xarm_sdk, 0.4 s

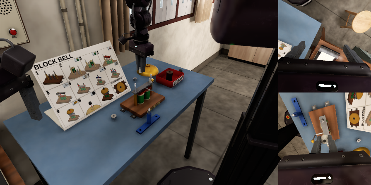R 387 -122 1030, 0 -1 -100, 84 -55 0, 19. L 450 441 1158, 0 0 -100, 0 100 0, 110. Base. Camera 180 572 1382, 25 -79 -56, -96 -29 0
right.set_servo_cartesian([386.7, -121.8, 1030.1, -180.0, 0.4, 56.7])
right.set_gripper_position(143)
left.set_servo_cartesian([450.2, 441.3, 1157.6, -179.9, -0.1, -180.0])
left.set_gripper_position(850)
base.move(0.0, 0.0, 0.0)

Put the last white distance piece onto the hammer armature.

right.set_servo_cartesian([402.9, -88.9, 997.3, -180.1, -0.1, 61.0])
right.set_gripper_position(80)
left.set_servo_cartesian([450.6, 441.3, 1157.5, -180.0, -0.1, -180.0])
base.move(0.0, 0.1, 0.0)
